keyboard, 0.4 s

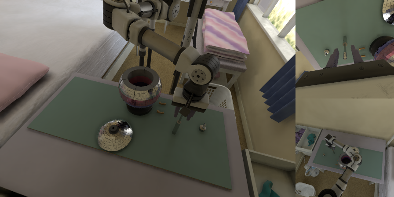R 165 443 295, 1 100 1, -97 0 26, 39. Base. Camera 604, 5 76 64, 100 -7 0

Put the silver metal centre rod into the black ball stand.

> f1 x9
